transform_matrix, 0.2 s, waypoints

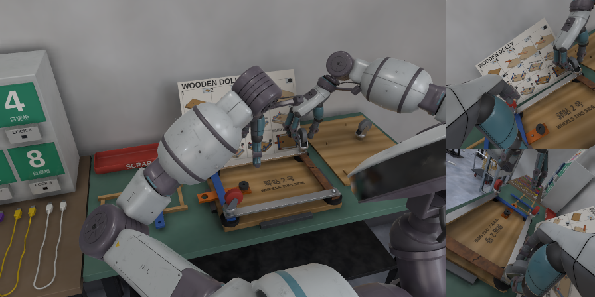R 840 -158 112, 0 0 -100, 0 100 0, 30, tips 22 33 153, 30 84 154, 6 83 154. L 688 86 212, 0 0 -100, -100 0 0, 119, tips 21 14 152, 30 -130 154, 6 -130 154. Base. Camera -89 341 771, 80 -19 -57, -25 -97 -3
right matrix: -1.000 -0.003 0.003 0.840 -0.003 1.000 -0.001 -0.158 -0.003 -0.001 -1.000 0.112; gripper: 0.030; thumb: 0.022 0.033 0.153; index: 0.030 0.084 0.154; middle: 0.006 0.083 0.154
left matrix: 0.000 -1.000 0.000 0.688 -1.000 0.000 0.000 0.086 0.000 0.000 -1.000 0.212; gripper: 0.119; thumb: 0.021 0.014 0.152; index: 0.030 -0.130 0.154; middle: 0.006 -0.130 0.154
base: 0.000 0.000 0.000

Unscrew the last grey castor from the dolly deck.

right matrix: -1.000 0.001 -0.001 0.840 0.001 1.000 -0.002 -0.158 0.001 -0.002 -1.000 0.111; gripper: 0.065; thumb: 0.021 0.014 0.153; index: 0.030 0.103 0.154; middle: 0.006 0.102 0.154
